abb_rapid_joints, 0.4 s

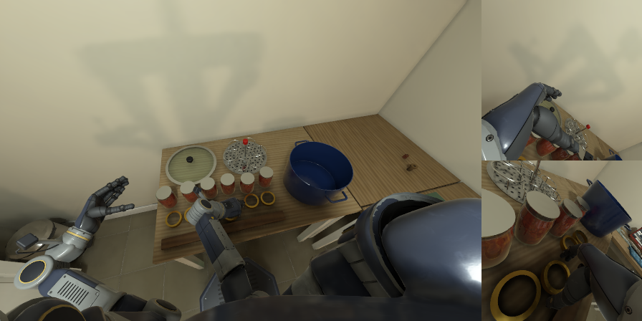R joints 82 -38 -94 74 -77 -81 96, 373 -32 25, 0 0 -100, 37 -93 0, 88, tips 15 -5 124, 24 98 126, 6 98 125, -9 40 65, -22 39 59. L joints 26 1 30 97 86 -87 6, 421 291 270, 37 -93 -7, -93 -37 0, 96, tips 15 12 123, 21 -104 125, 4 -106 126, -12 -107 122, -28 -104 102. Torso joints 689. Base. Camera 105 -16 743, 60 -14 -79, -23 -97 0
T_ROB_R: MoveAbsJ [81.7,-38.3,-93.5,73.6,-76.5,-81.2,96.0], vmax, fine, tool0;
T_ROB_R: g_MoveTo 87.6;
T_ROB_R: Set_thumb [15.0,-4.8,124.1];
T_ROB_R: Set_index [23.7,97.6,125.7];
T_ROB_R: Set_middle [6.0,98.0,125.4];
T_ROB_R: Set_ring [-9.5,40.4,65.4];
T_ROB_R: Set_little [-21.7,39.1,59.4];
T_ROB_L: MoveAbsJ [26.0,0.7,29.9,97.3,86.1,-87.4,5.8], vmax, fine, tool0;
T_ROB_L: g_MoveTo 96.0;
T_ROB_L: Set_thumb [14.8,12.2,123.0];
T_ROB_L: Set_index [20.6,-104.0,124.8];
T_ROB_L: Set_middle [4.2,-106.3,125.5];
T_ROB_L: Set_ring [-12.4,-106.7,121.8];
T_ROB_L: Set_little [-28.5,-104.3,102.3];
Set_torso [689.0];
Set_base [0.0,0.0,0.0];

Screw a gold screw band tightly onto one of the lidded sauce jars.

T_ROB_R: MoveAbsJ [82.3,-37.8,-93.5,71.7,-76.5,-80.1,97.4], vmax, fine, tool0;
T_ROB_R: Set_thumb [15.1,-5.2,124.1];
T_ROB_R: Set_index [23.7,98.2,125.9];
T_ROB_R: Set_ring [-9.5,40.4,65.5];
T_ROB_R: Set_little [-21.5,39.1,59.5];
T_ROB_L: Set_thumb [14.7,11.5,123.7];
T_ROB_L: Set_index [20.6,-105.4,124.6];
T_ROB_L: Set_middle [4.1,-106.2,125.5];
T_ROB_L: Set_ring [-12.3,-106.9,121.7];
T_ROB_L: Set_little [-28.4,-104.5,102.3];
Set_base [0.1,-0.1,0.0];
